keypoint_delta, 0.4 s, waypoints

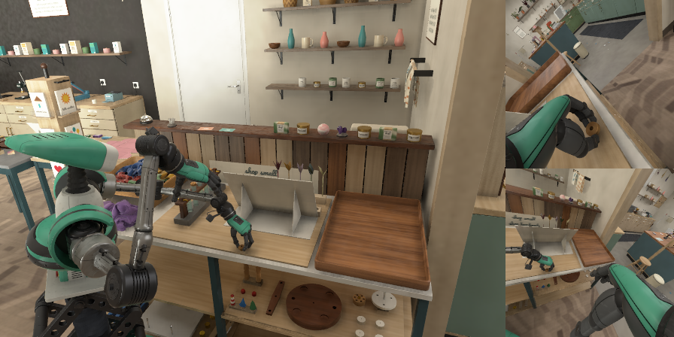R -187 450 878, -12 97 23, 90 1 44, 96, tips 15 -12 123, 21 106 124, 4 106 125, -13 107 122, -28 104 102. L -93 896 1234, 0 100 1, -88 0 47, 19, tips 15 -29 124, 24 -63 125, 6 -63 124, -10 -41 58, -21 -41 52. Base. Camera 924, -2 40 92, 100 5 0

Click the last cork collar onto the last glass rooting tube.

R500500500t500500500i500500500m500500500r500500500 L473461527528501490501498504t501493498i499505498m500502499r499499498l500499499 B500500500
